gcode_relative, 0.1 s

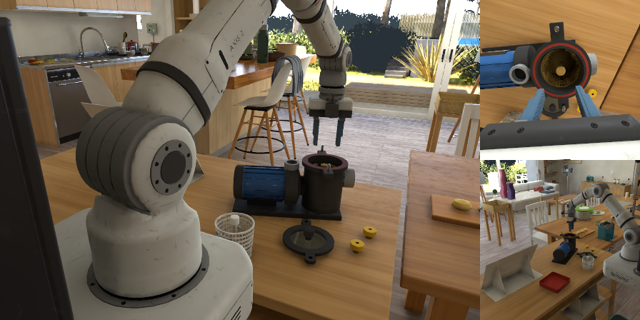R 698 -85 227, -1 0 -100, 36 -93 0, 51. Base. Camera -240 -296 528, 83 43 -36, 46 -89 1

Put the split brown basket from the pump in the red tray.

G91 G1 X3.1 Y0.2 Z-2.3
